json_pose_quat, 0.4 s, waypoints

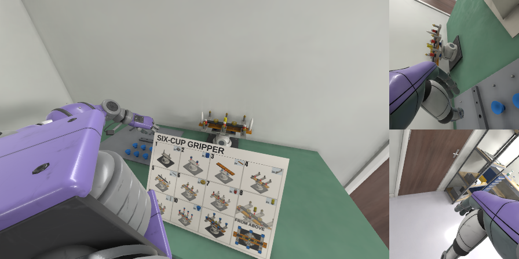R 380 -438 475, 0 0 -100, 98 -18 0, 96, tips 15 -12 123, 21 106 124, 4 106 125, -13 107 122. L 178 698 147, 25 50 -83, -92 40 -3, 26, tips 15 -26 124, 24 -68 125, 6 -67 125, -10 -40 66. Base. Head 63 32. Camera 127 80 516, 39 76 -52, 89 -45 0
{"right": {"position": [0.380, -0.438, 0.475], "rotation": [0.000, 0.767, 0.642, 0.000], "gripper": 0.096, "thumb": [0.015, -0.012, 0.123], "index": [0.021, 0.106, 0.124], "middle": [0.004, 0.106, 0.125], "ring": [-0.013, 0.107, 0.122]}, "left": {"position": [0.178, 0.698, 0.147], "rotation": [0.252, -0.528, 0.798, 0.146], "gripper": 0.026, "thumb": [0.015, -0.026, 0.124], "index": [0.024, -0.068, 0.125], "middle": [0.006, -0.067, 0.125], "ring": [-0.010, -0.040, 0.066]}, "base": [0.000, 0.000, 0.000], "head": [1.101, 0.550]}

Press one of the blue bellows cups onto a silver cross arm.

{"right": {"rotation": [0.000, 0.767, 0.642, -0.001]}, "left": {"position": [0.169, 0.703, 0.076], "rotation": [0.254, -0.523, 0.800, 0.150], "gripper": 0.027, "thumb": [0.015, -0.025, 0.125]}, "head": [1.099, 0.550]}
